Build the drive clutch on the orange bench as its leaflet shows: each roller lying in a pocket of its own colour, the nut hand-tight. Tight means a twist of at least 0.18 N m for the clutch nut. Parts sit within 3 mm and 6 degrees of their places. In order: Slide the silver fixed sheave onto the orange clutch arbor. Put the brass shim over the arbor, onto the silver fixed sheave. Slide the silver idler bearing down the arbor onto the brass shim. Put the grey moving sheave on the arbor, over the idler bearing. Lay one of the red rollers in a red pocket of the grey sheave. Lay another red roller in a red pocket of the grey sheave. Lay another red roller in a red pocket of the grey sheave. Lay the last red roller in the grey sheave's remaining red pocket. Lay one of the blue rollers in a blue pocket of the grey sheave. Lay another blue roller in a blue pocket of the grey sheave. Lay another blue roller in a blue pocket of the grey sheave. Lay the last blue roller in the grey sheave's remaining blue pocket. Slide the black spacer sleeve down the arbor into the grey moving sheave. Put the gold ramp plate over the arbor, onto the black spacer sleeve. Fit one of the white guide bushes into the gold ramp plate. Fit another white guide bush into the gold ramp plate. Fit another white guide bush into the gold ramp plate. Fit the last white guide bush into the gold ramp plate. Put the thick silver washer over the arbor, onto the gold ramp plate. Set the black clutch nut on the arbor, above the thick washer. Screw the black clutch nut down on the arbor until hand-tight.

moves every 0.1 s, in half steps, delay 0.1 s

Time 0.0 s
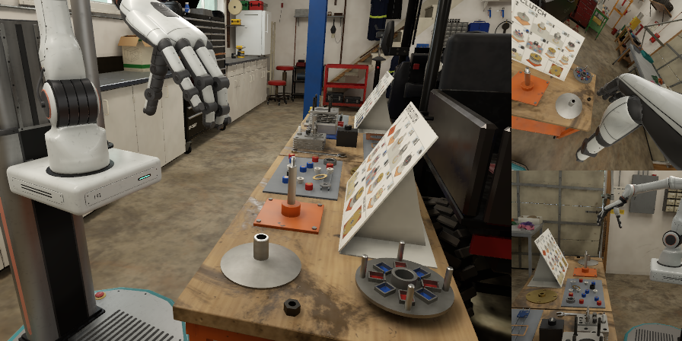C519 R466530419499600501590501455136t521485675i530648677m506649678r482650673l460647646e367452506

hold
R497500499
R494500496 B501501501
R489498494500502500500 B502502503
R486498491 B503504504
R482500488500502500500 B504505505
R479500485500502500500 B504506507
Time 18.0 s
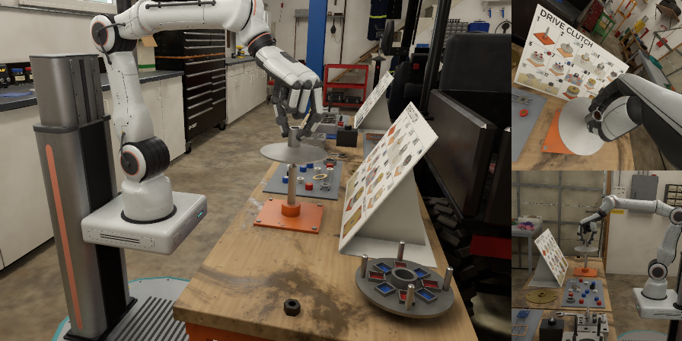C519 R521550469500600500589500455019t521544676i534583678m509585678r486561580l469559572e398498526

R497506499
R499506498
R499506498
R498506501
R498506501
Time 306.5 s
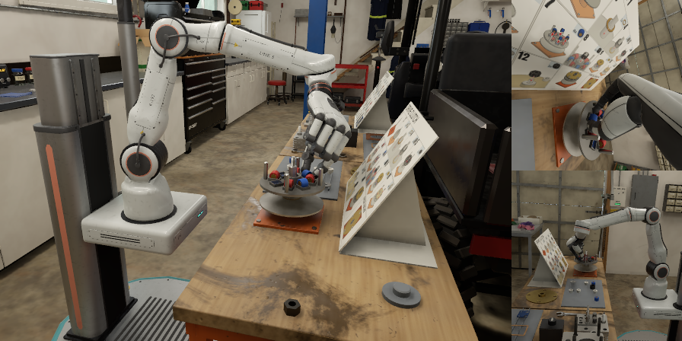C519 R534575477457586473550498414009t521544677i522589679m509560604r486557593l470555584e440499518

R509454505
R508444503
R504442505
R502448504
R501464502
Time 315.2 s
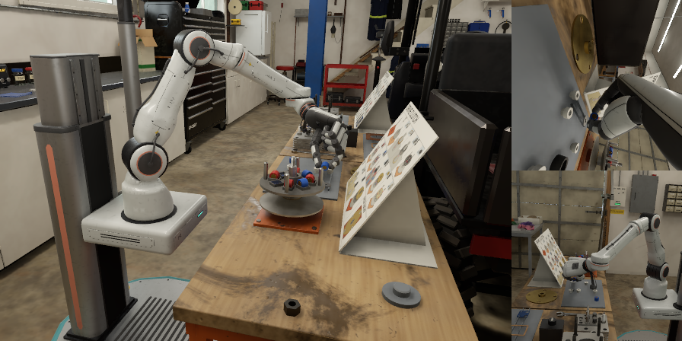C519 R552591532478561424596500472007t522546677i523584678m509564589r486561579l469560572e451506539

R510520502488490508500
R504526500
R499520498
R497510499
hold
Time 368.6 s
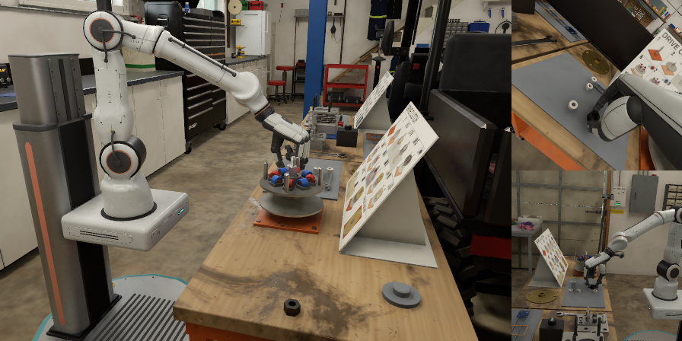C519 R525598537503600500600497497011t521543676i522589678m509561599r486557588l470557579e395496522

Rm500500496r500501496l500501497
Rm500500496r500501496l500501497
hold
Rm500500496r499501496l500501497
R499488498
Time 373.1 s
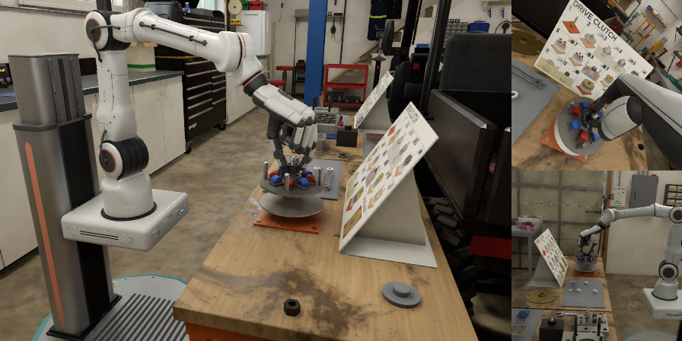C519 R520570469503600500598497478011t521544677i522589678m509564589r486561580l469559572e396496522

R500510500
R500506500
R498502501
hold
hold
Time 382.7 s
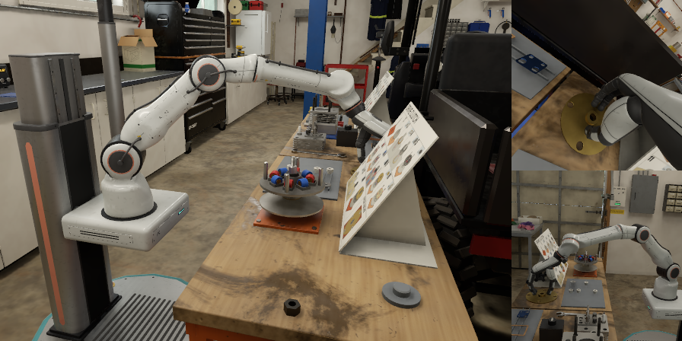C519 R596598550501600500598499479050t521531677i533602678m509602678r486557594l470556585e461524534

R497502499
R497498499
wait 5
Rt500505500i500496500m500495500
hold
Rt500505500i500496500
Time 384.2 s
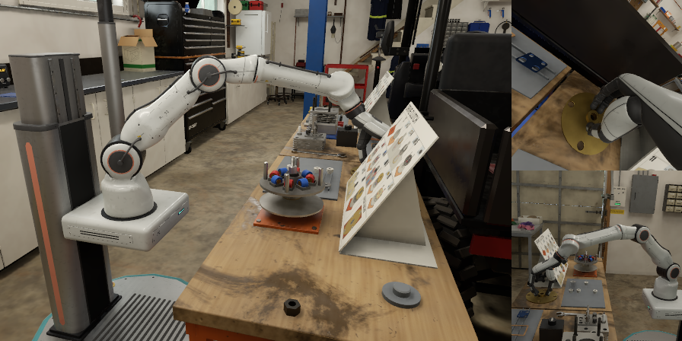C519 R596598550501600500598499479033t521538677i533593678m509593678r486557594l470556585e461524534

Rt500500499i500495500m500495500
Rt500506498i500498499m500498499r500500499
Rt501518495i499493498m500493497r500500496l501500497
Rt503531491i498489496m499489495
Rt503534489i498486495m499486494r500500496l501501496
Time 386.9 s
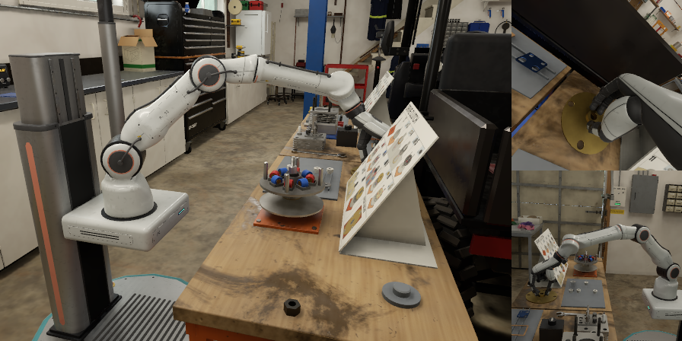C519 R596598550500600500598499479025t521542676i534589678m509589677r486560579l469560572e461524534

R497486499t503522492r500501500
R497488499t502519493i499492497m500490495
R497488499t503522492i498490497m499489495
hold
hold
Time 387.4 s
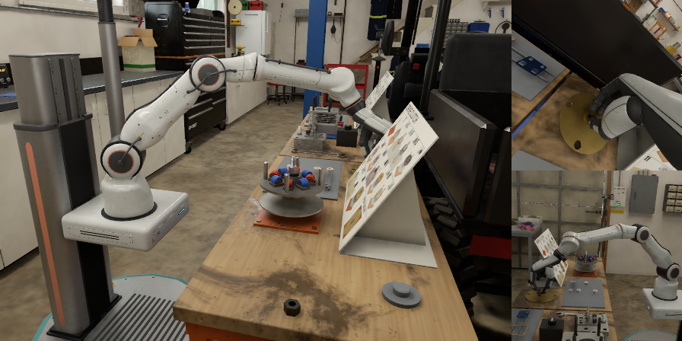C519 R596595550501600500598499479011t522552674i533583676m509585677r486561580l469560572e461524533

R497494497
hold
hold
hold
hold
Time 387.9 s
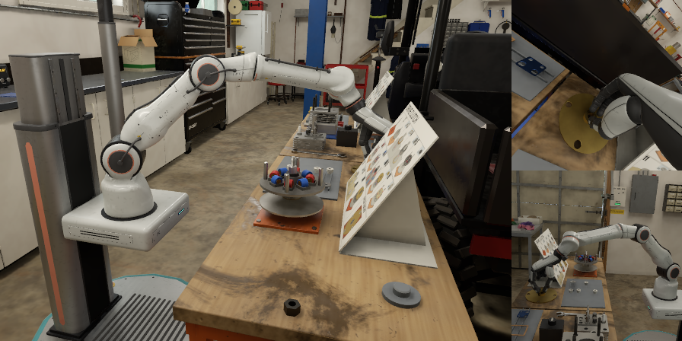C519 R596595550501600500598499479010t523553674i533584677m508585676r486561580l469560572e461523533

R497498499
R497500499
R497502499
R497502499
R497502499
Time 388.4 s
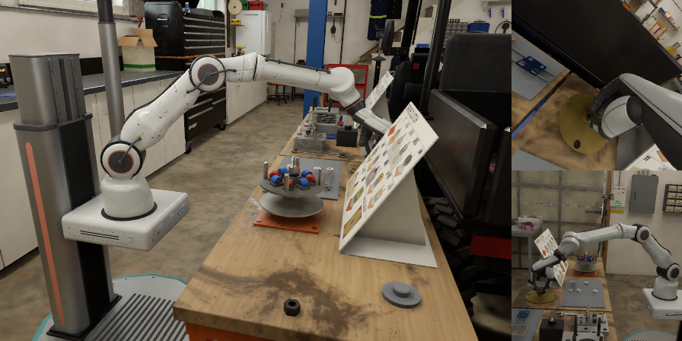C519 R596595550501600500598499479009t523553674i533584677m508584676r486561580l469560572e461523533

R497502499
R497506499t501511496i499490497m500495500
R497498499t498484507i502505503m501508506r500496514l501496513
R497494499t498487507i502503503m501505506
Rt498491506i501500502m501502504
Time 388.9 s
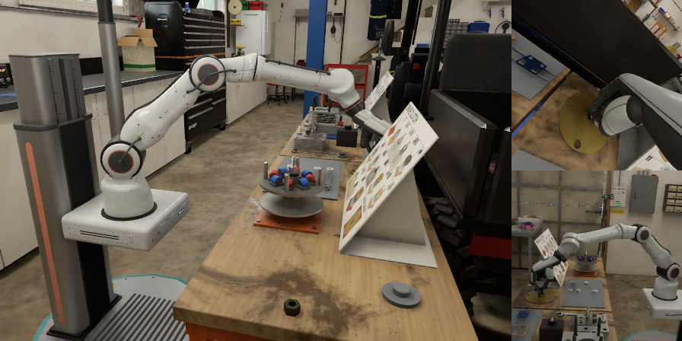C519 R596596550501600500598499479000t523566670i532579676m508575673r486561580l469559572e461523533

Rt499501501i501496500
Rt500506500i500494500m500494500
Rt500503500i500494500m500495500
R497494499t501503499i499498499m500499499
R499488498t502515494i498494497m500495496r500501498l501500497
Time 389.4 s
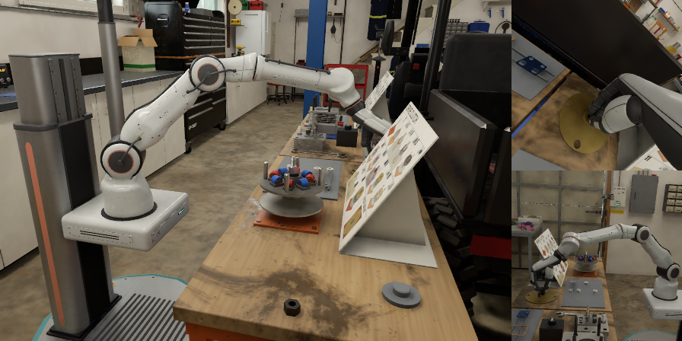C519 R596596550501600500598499479000t521555677i534577679m509575678r486557593l470556585e461523533

R499484498t503526489i497490495m499491494r500500496l501500496
Rt503526489i498488495m499488494r500500496
Rt503525490r500500496l501501496
Rt503525490i497488495m499489495r500500496l501501496
Rt503525489l500500498
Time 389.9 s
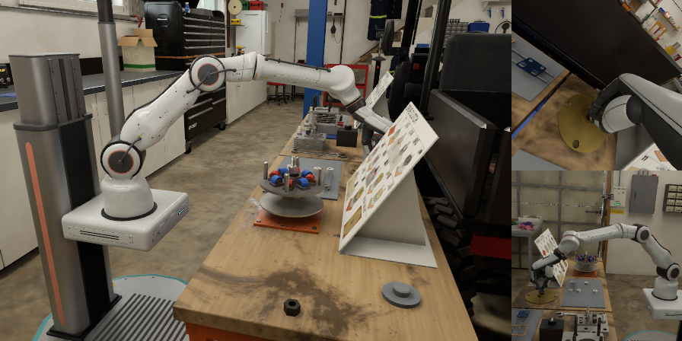C519 R596594550501600500598499479000t522563675i534574677m509573676r486557589l470556581e461523533

Rt502519492i498495498r500500498l500500498
Rt501495501i501516504m499482480l500500499
Rt499464507i498545506m499479456r500500502l501500501
Rt495431502i494557503m500488440l500499502
Rt495435499i492546498m501503453r500500503l500499505
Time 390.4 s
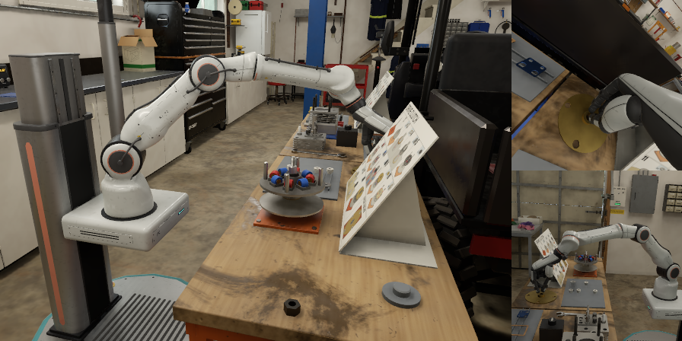C519 R596594550501600500598499479000t523554678i534593682m507557655r486557586l470556578e461523533

Rt501459495i493529494m502507478r500500503l500499505
Rt503481496i494517495r500500503l500501504
Rm501503496r500500503l500500502
Rr500500503l500500501
hold
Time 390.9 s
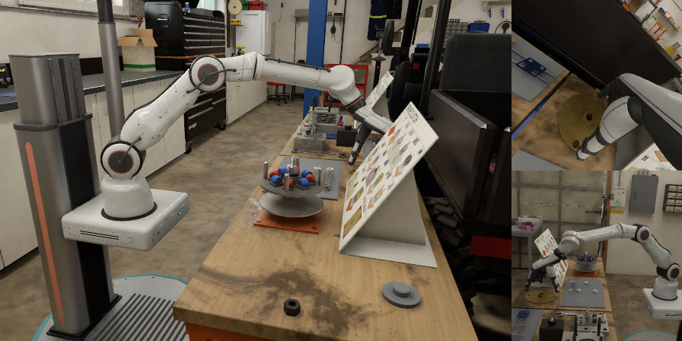C519 R596594550501600500598499479096t521486676i522646677m509560609r486557591l470556584e461523533

Rt500506501i499494501
Rt500512501i499488501
Rt500515501i499488501
Rt500513500i500492499
Rt500512500i500492499
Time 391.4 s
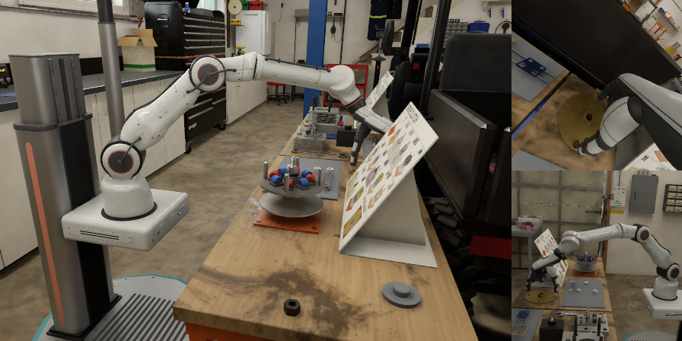C519 R596594550501600500598499479081t521496677i521635679m509562606r486557593l470555584e461523533

Rt500513500i500490500
Rt500513500i500488500
Rt500511500i500488500
Rt500509498i500489497
Rt500509492i500488488
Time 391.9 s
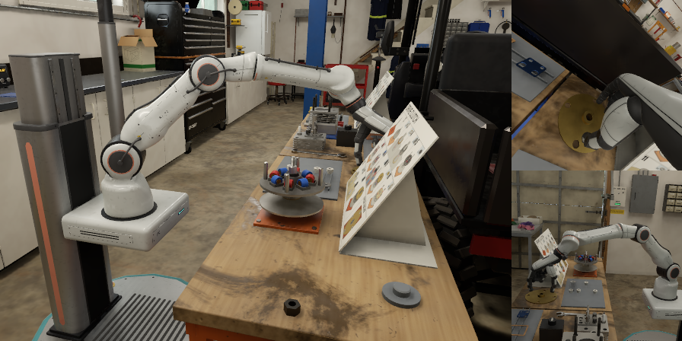C519 R596594550501600500598499479053t521516677i521619678m509562606r486557593l470555584e461523533

Rt501509485i502488480
Rt500507487i502490483
Rt500503492i501497491
Rt501505491i500498497
Rt501505493i500499499
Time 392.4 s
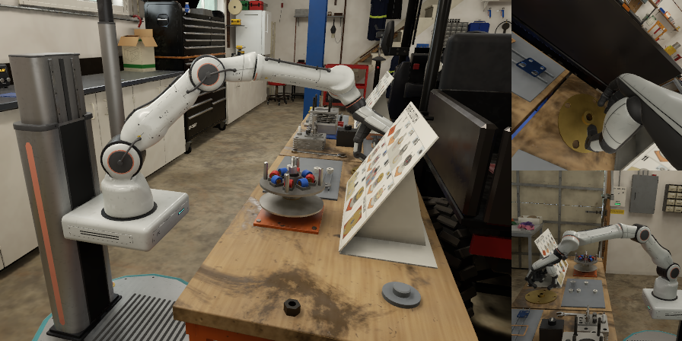C519 R596594550501600500598499479031t522529662i523601657m509562606r486557593l470555584e461523533

Rt502503495
Rt502501499
Rt501500500
R497500499t499500500
R497504499
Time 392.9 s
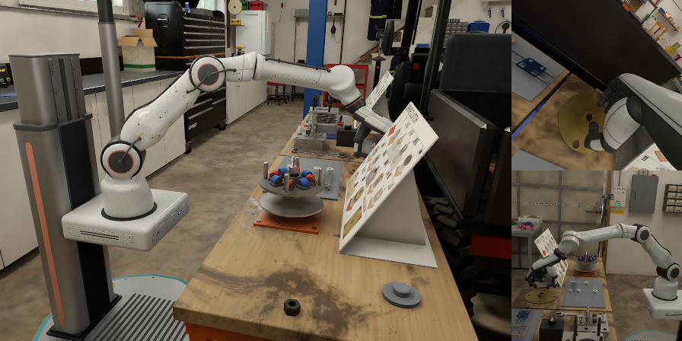C519 R596594550501600500598499479027t524533655i523600656m509562606r486557593l470555584e461523533

R500510500
R500518500501500502500
R500518500
R502512499501500502500
R499504498
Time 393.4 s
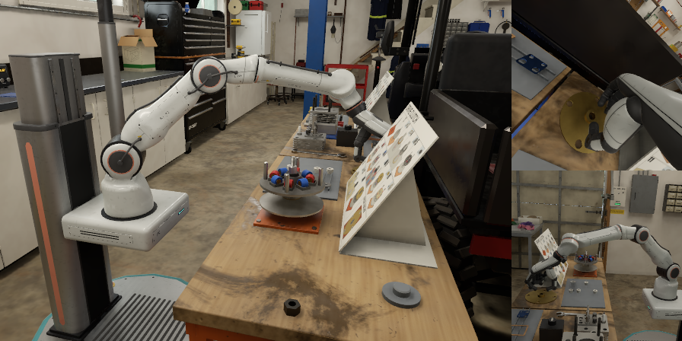C519 R597598550500600500598500480027t523533655i523600656m509562606r486557593l470555584e462525534

hold
R497498499502500499500
hold
hold
hold
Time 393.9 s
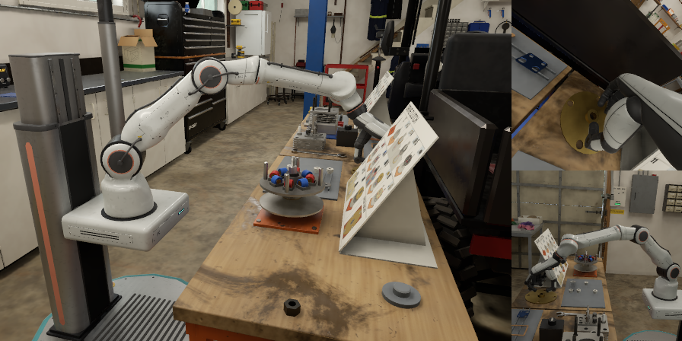C519 R597599550499600501598501480027t523533655i523600656m509562606r486557593l470555584e463525533

R498500501
R500504500
R500508500
R499508498
R497508499
R497508499
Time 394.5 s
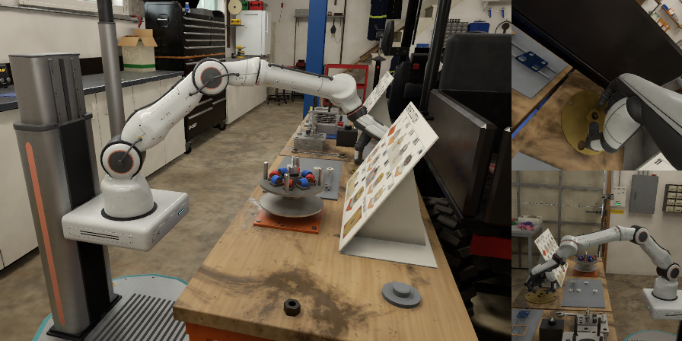C519 R597601551499600501598501480027t523533655i523600656m509562606r486557593l470555584e463526534

R497508499
R497508499
R497508499
R497508499
R497508499
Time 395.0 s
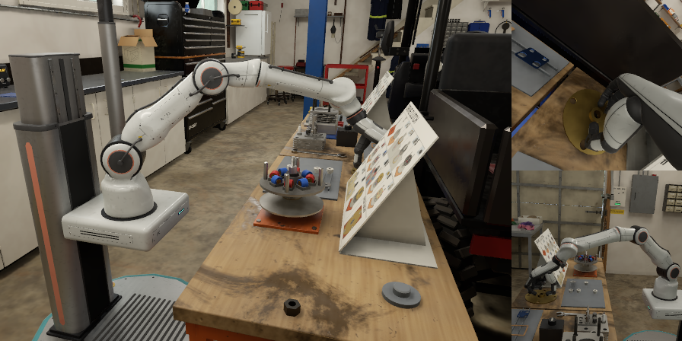C519 R597604551499600501598501480027t523533655i523600656m509562606r486557593l470555584e463526534

R499506498
R497498499
R497496499
Ri500501501
hold
hold
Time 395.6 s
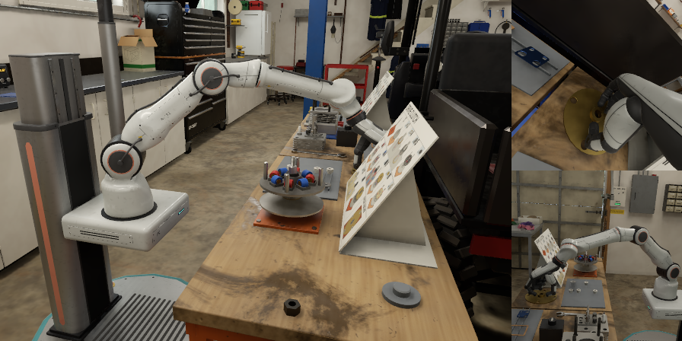C519 R597604551499600501598501480026t523533655i523599656m509562606r486557593l470555584e463526534

hold
Rt501504500i500498500
Rt501507500i500495500
Rt501506500
Ri500495500
Rt500497500i501495500
Ri501495500
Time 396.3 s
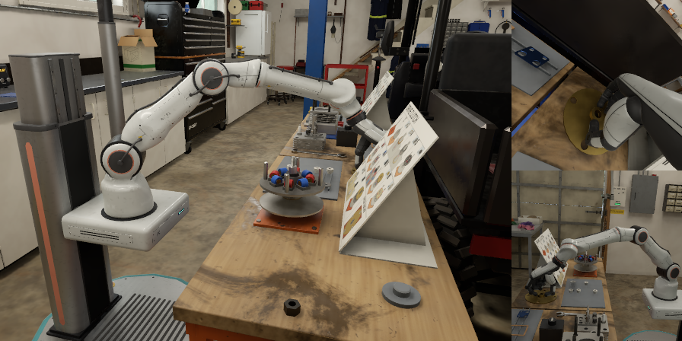C519 R597604551499600501598501480019t524539655i524595656m509562606r486557593l470555584e463526534

R497500499t500500499i500499500
Rt500507498i500495498m500500497r499501498l500501498
R497500499t501512497i502491496m500499495r500500496l501501496
Rt501513496i502489495r500500496
R499500498m500500495r500500496l501501496
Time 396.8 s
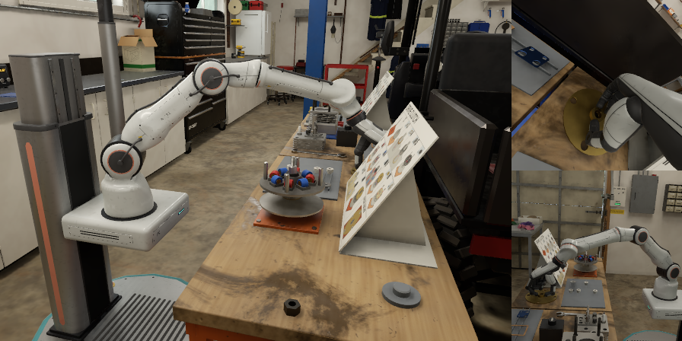C519 R597605551499600501598501480016t524539654i525591656m509562603r486557591l470556582e463526534

Rt501513496i502488495m500500495r500500496l501501497
R497500499r500501496l501501497
R497500499m500500496r500501496l500501497
Rm500500496r500501496l500500497
Rm500500496r499501496l500501497
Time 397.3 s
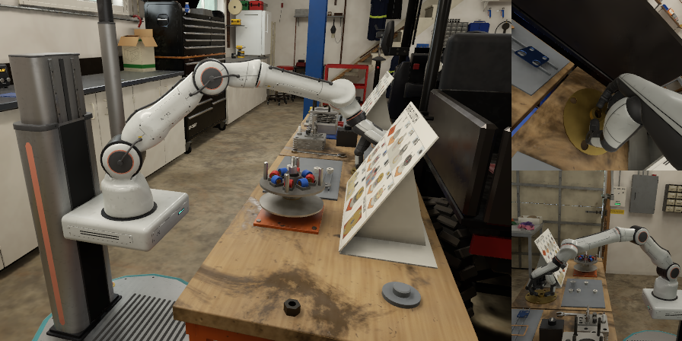C519 R597605551500600501598501480015t524540654i525591655m509561597r486557586l470557577e463526534

Rm500500496r499501497l500501497
hold
Rm500501497r500502498l500501498
hold
Rm500502498r500502499
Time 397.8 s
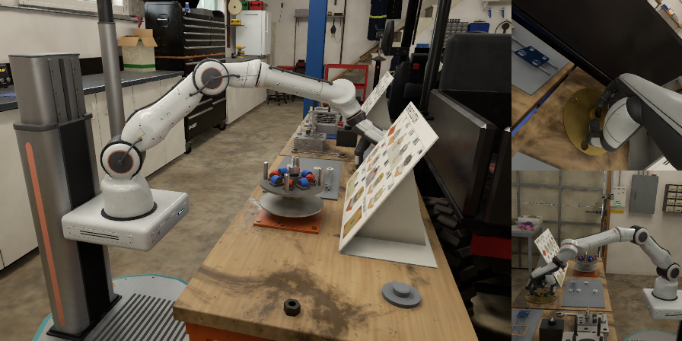C519 R597605551500600501598501479015t524540654i525591655m509562590r486559580l469559573e463526534

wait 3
R497498499
R497496499
R499494498
R499490498
R499486498
R497482499
R497484499
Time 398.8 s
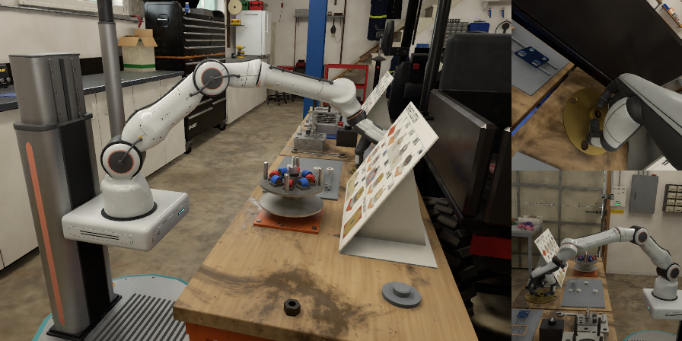C519 R597604551499600501598501480016t524540654i525591656m509564589r486560580l469560572e463526534

R497488499
R497490499
R497490499
hold
hold
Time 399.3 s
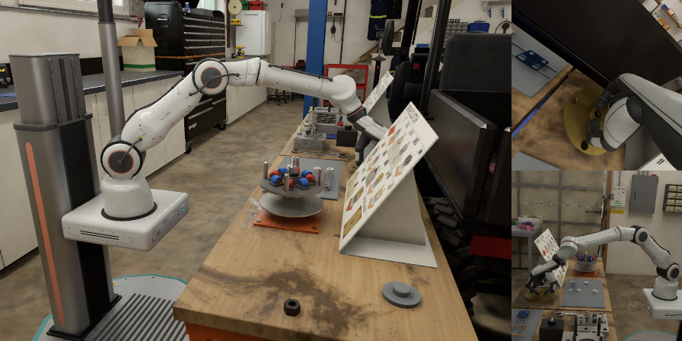C519 R597601551499600501598501479016t524540654i525591656m509564589r486560580l469560572e463526534

hold
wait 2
R496480500500498500500
R492462502
R481446502497498499500
R465444505498496501500
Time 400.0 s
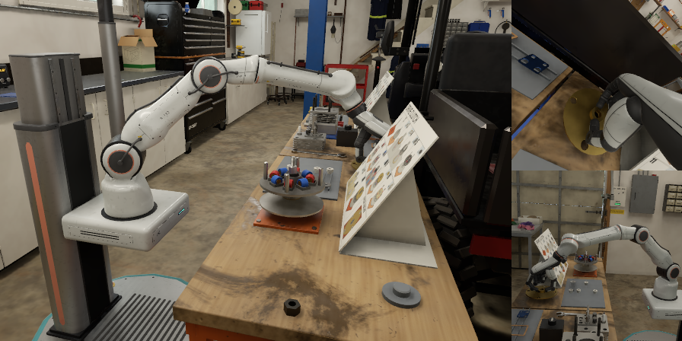C519 R597598551499600501598501480016t524540654i525591656m509564589r486560580l469560572e462525534

R446452507
R434462509
R427466509
R427466509
R429470509
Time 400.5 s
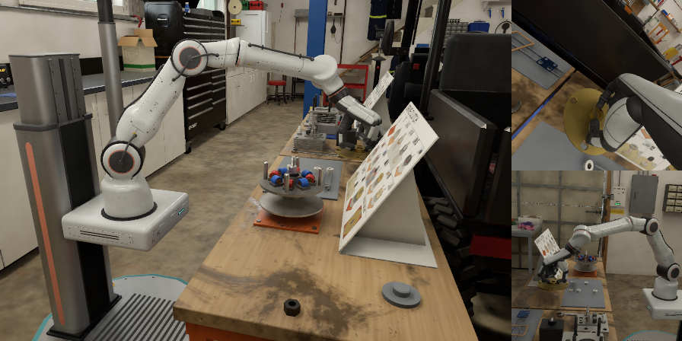C519 R580586553500600500598500482016t524540654i525591656m509564589r486560580l469560572e448513533

R428470507
R427468505
R430468501
R438468485
R449470466
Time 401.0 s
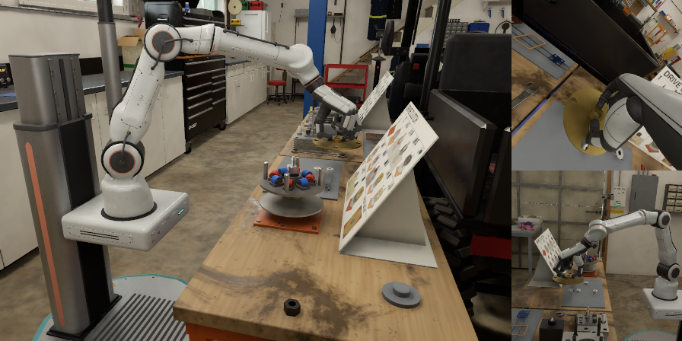C519 R562578555500600500598500482016t524540654i525591656m509564589r486560580l469560572e431503530

R457472449
R461472439
R462472436
R460472437
R460472437
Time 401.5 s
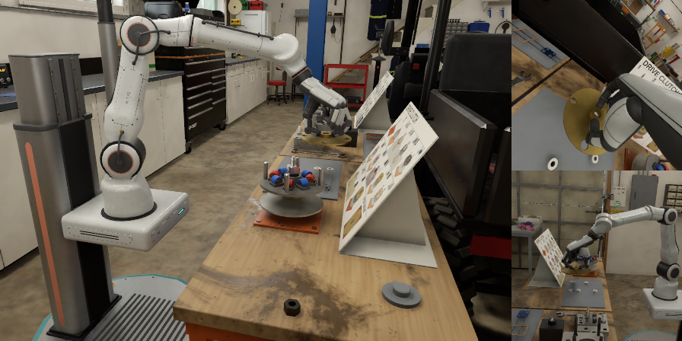C519 R551572540500600500598500482016t524540654i525591656m509564589r486560580l469560572e417498525

R462472436
R462472438
R461472439
R462472436
R463474434
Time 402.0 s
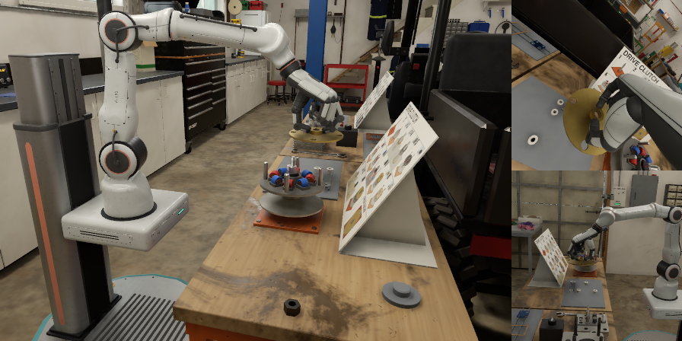C519 R540565524499600500598501482016t524540654i525591656m509564589r486560580l469560572e405496522

R466480432
R468488431
R471494428
R474494429
R474496426
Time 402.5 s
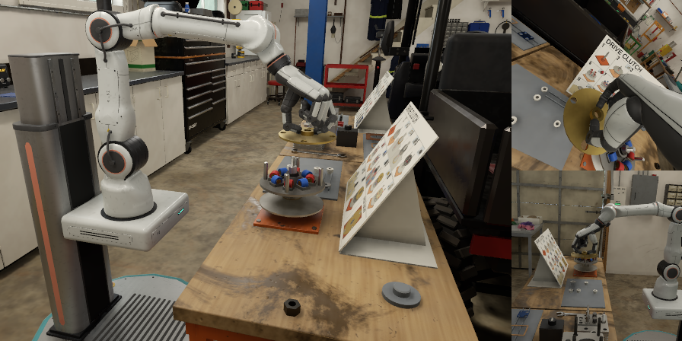C519 R533562507499600500598501482016t524540654i525591656m509564589r486560580l469560572e397496522

R474496426
R474496429
R472496429
R473498427
R477498427
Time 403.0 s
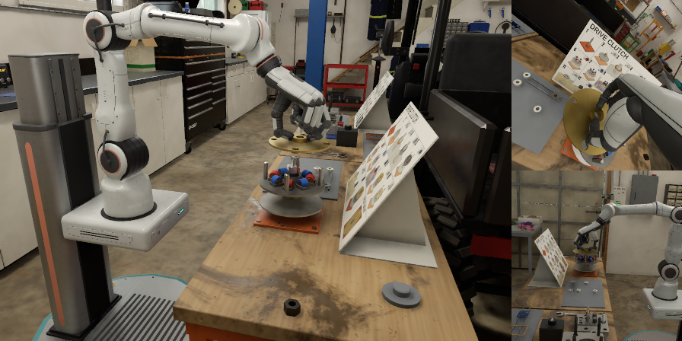C519 R525561485499600500598501482016t524540654i525591656m509564589r486560580l469560572e396496522

R480500432
R482500442
R486500456
R493500470
R495504485
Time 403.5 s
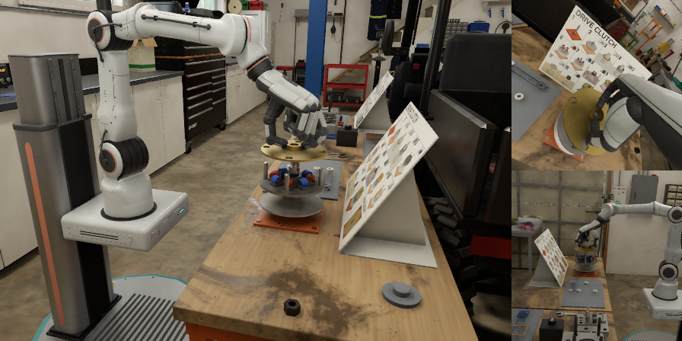C519 R521562469499600500598501482016t524540654i525591656m509564589r486560580l469560572e398496521

R498506496t502513495i501488495r499501499
R498512501
R498516501
R498518501
R498514501
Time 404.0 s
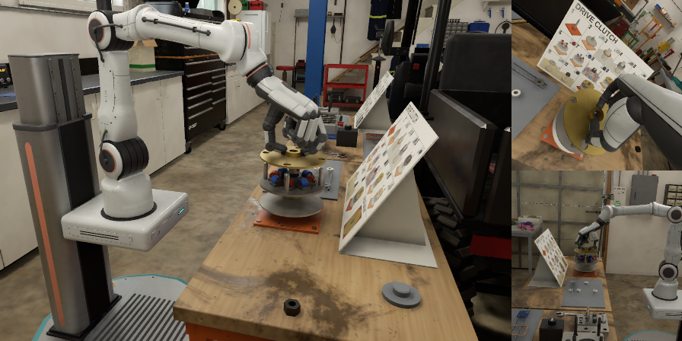C519 R520566468499600500598501482016t525540654i525591656m509564589r485561579l469560572e399496521

R498510501
R498506501
hold
hold
hold
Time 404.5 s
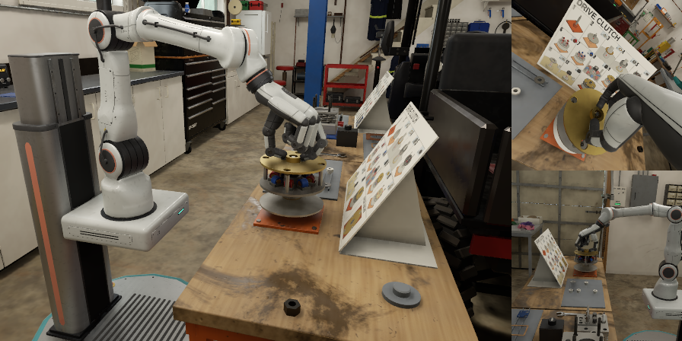C519 R520569468499600500598501482016t525540654i525591656m509564589r485561579l469560572e399496521

hold
hold
R500498500
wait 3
R498498501499500498500
R498500501
R498504501499498498500
R498504501
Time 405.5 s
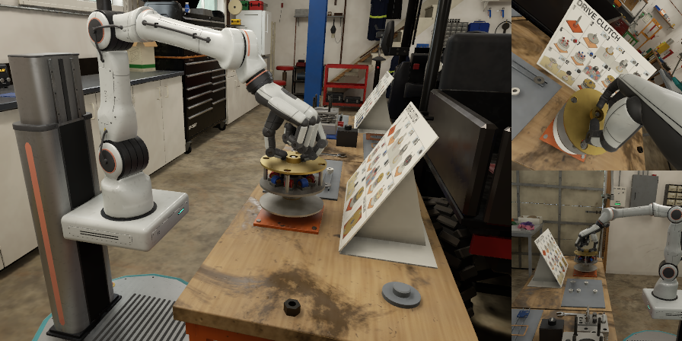C519 R521569468500600499598500482016t525540654i525591656m509564589r485561579l469560572e399496521

R498504501497498499500
R498502501
R498504501500500500500
R498504501
R498504501
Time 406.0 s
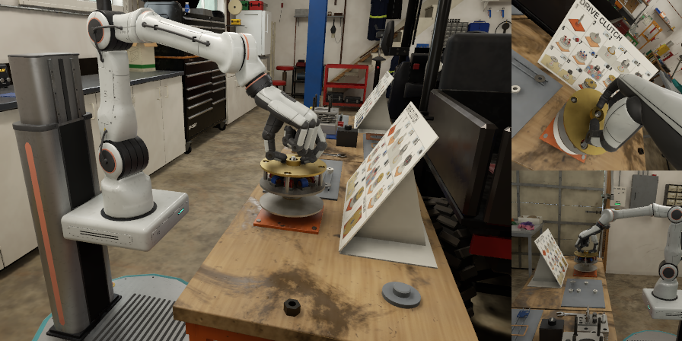C519 R520571468500600498599500483016t525540654i525591656m509564589r485561579l469560572e398496521

R498504501
R498504501
R499504498
R500504500
R498504501
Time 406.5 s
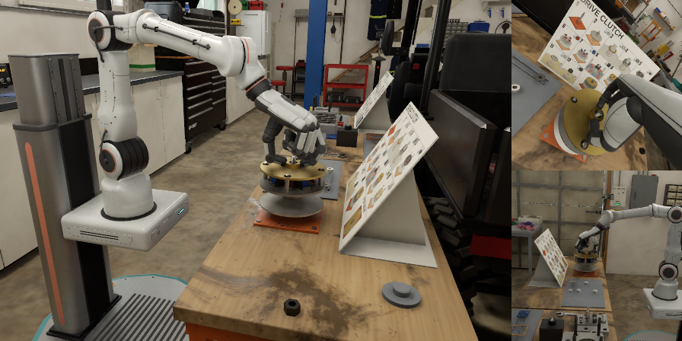C519 R520573468500600498599500483016t525540654i525591656m509564589r485561579l469560572e399496521

R498502501
R498502501
R498504501
R500504500
hold
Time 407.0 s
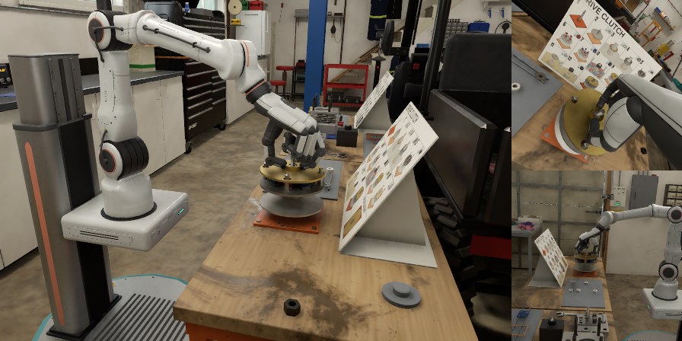C519 R520574468500600498599500483016t525541654i524591656m509564589r485561579l469560572e399496521

R498500501
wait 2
R498502501t500506498i501493498
R498500501t501500500i500499500
Rt500499500i500501500
Rt500497500i500504500m500499502r500499502l500499501
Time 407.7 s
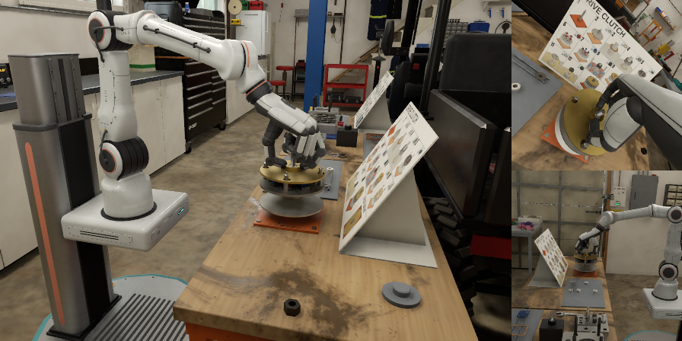C519 R520575468500600499599500484016t525541654i525591656m509564589r485561579l469560572e399496521

Rt499496500i499505500
Rt499494501i499505500
Rt499493502i499504500m500499506r500500504l500500504
Rt499493502m500499508r500499506l501498504
Rt500494501m500500509r500499508l500498506
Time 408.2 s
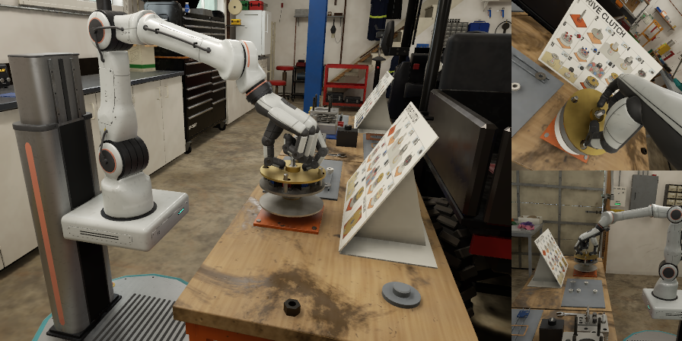C519 R521575468500600498599500484023t523536655i524598656m509562594r485560583l469559575e399496521

Rm500500509r500499507l500499506
Rr500498506l501499506
Rt501499500m499500504r501498504l501499505
Rt501500500m499500502
Rr500500501
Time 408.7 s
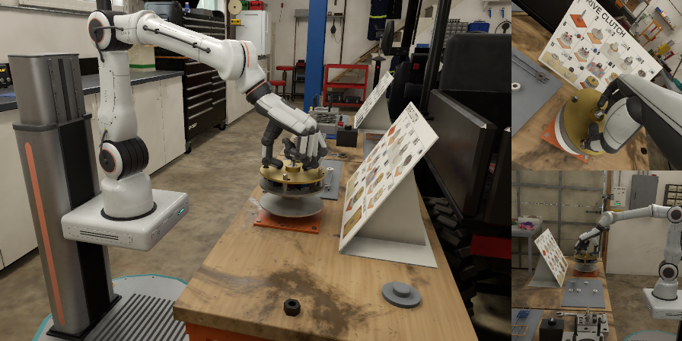C519 R520575468500600499599500484027t523532655i524598656m509562604r486557593l470556584e399496521

Rt501501499m500500502
hold
Rt501501500
R500494500t500501500
R500482500
R498466501t500501500
R498452501t500501500
R500444500m500500499
